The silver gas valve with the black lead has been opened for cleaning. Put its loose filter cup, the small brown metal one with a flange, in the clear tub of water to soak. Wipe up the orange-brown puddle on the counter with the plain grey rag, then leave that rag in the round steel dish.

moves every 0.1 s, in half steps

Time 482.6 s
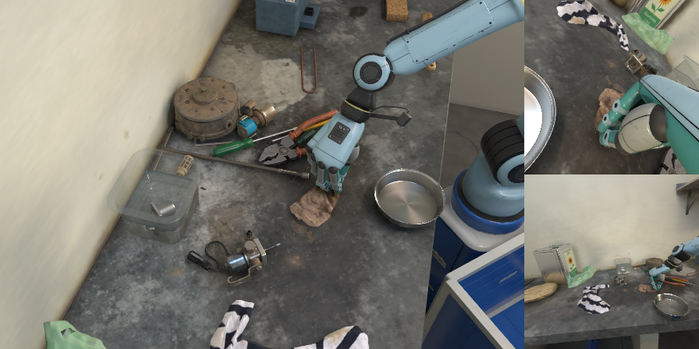C550 R537738440501600502436503423000t518546649i529557648m508559650r488549572l475548565e651629472

R511504511
R510502510
R511500511
R511500511
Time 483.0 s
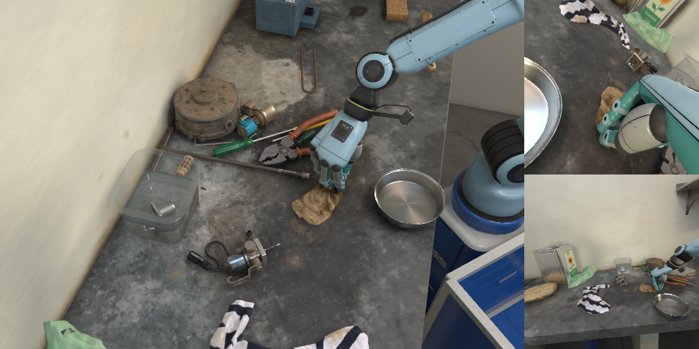C550 R539739442501600503436503423000t518546649i529557648m508559650r488549572l475548565e653629473

R511500511
R511500509
R511500509
R511500509
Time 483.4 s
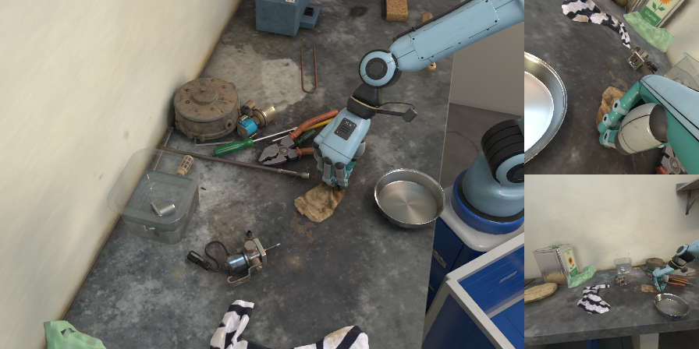C550 R541739444501600503436503423000t518546649i529557648m508559650r488549572l475548565e655629473

R511500509
R511500509
hold
hold
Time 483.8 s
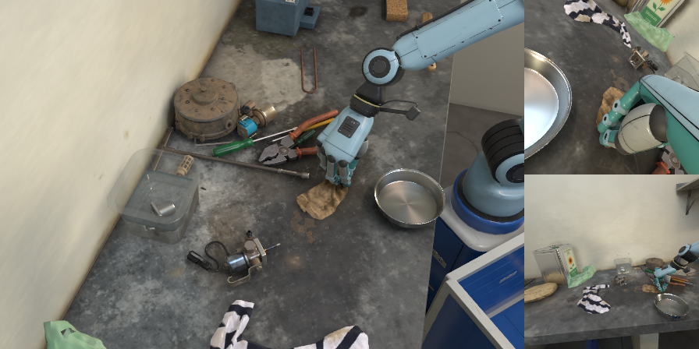C550 R543739445501600503436503423000t518546649i529557648m508559650r488549572l475548565e657629472

hold
hold
R504500504
R508500506
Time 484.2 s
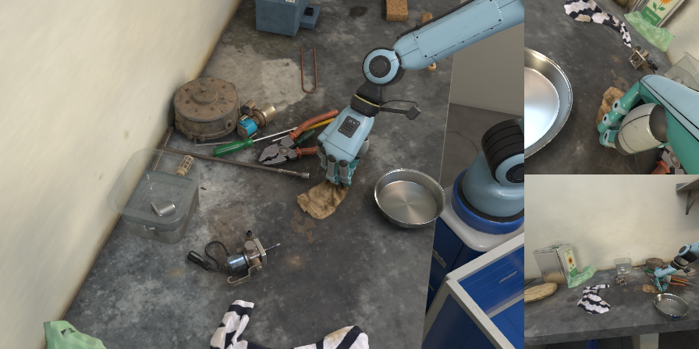C550 R543739446501600503436503423000t518546649i529557648m508559650r488549572l475548565e657629472

R511500509
R514498509
R513498510
R513498510
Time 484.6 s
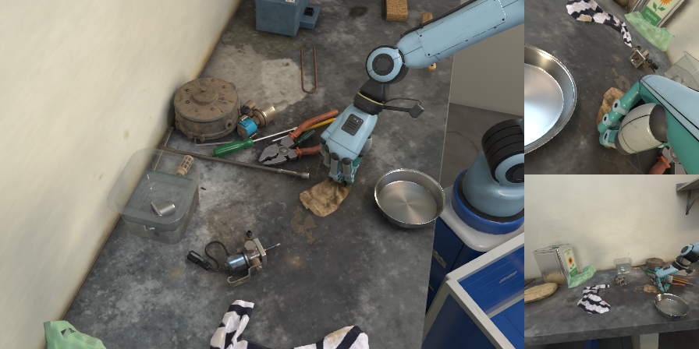C550 R545739447501600503436503423000t518546649i529557648m508559650r488549572l475548565e659629472

R513500510
R513500510
R514500512
R515500510
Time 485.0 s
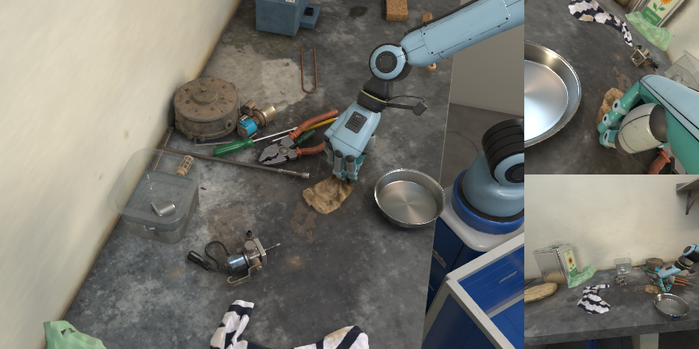C550 R547739449501600503436503423000t518546649i529557648m508559650r488549572l475548565e661629472

R515498510
R513498510
R513500510
R514500512
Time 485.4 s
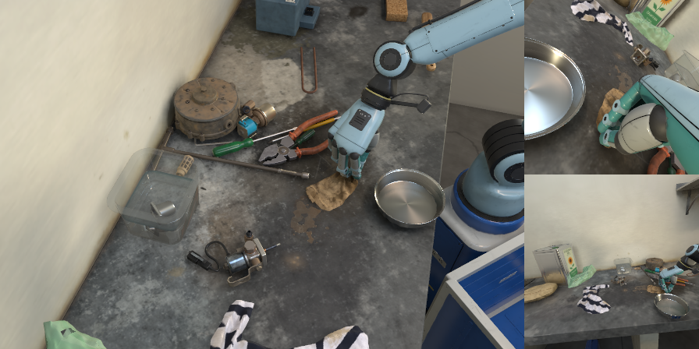C550 R549739450501600503436503423000t518546649i529557648m508559650r488549572l475548565e664630472

R514502512
R514500512
R514500512
R514498512
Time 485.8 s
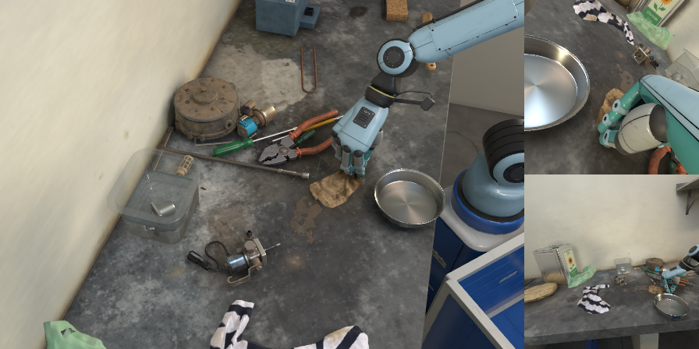C550 R552739452501600503436503423000t518546649i529557648m508559650r488549572l475548565e666630471

R515500510
R514500509
R514500509
R513498510
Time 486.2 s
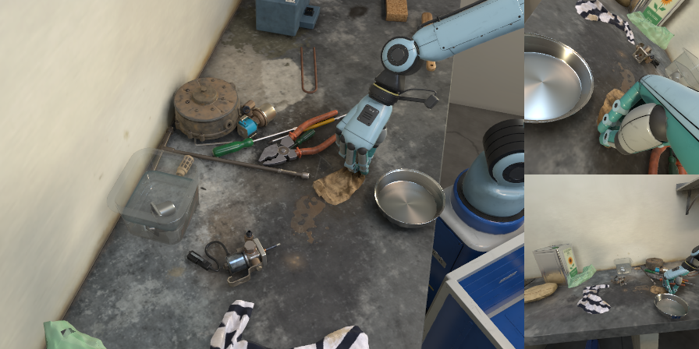C550 R554739454501600503436503423000t518546649i529557648m508559650r488549572l475548565e668630470

R513496510
R513492510
R513480510
R511464509
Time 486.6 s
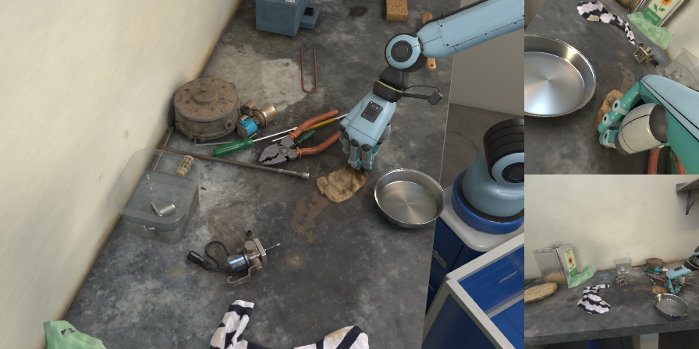C550 R556738456501600503436503423000t518546649i529557648m508559650r488549572l475548565e671630470

R508438503
R507418499
R506404497
R504400496
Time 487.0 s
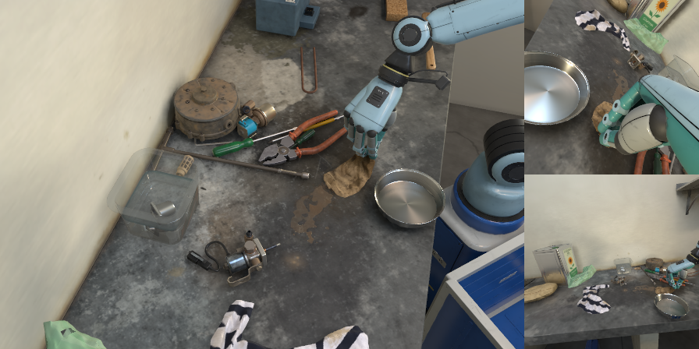C550 R557728456501600503436503423000t518546649i529557648m508559650r488549572l475548565e677631469

R504398496
R504400496
R503400492
R503402486
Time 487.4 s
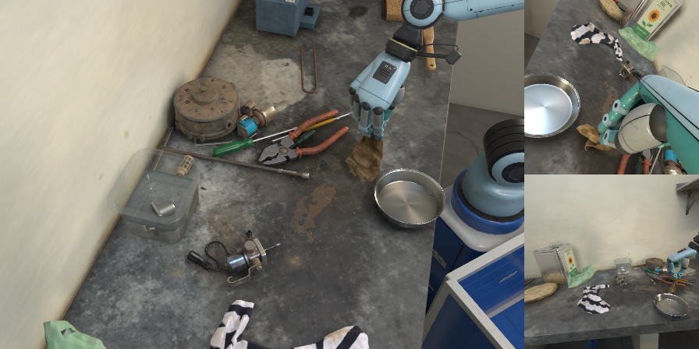C550 R558709455501600503436503423000t518546649i529557648m508559650r488549572l475548565e683631468

R513406473
R527414459
R546432436
R561452416
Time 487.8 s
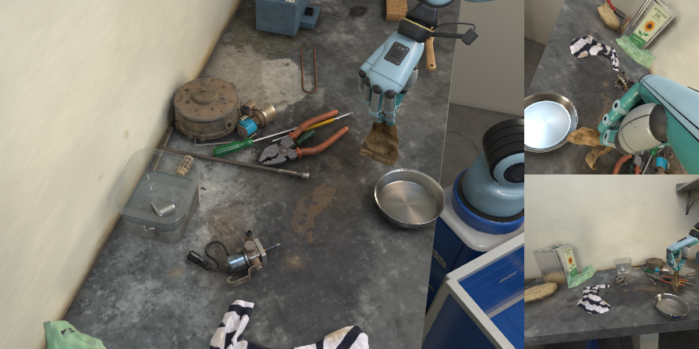C550 R561695449501600503436503423000t518546649i529557648m508559650r488549572l475548565e689632471

R571470403
R571482403
R561490416
R549494433
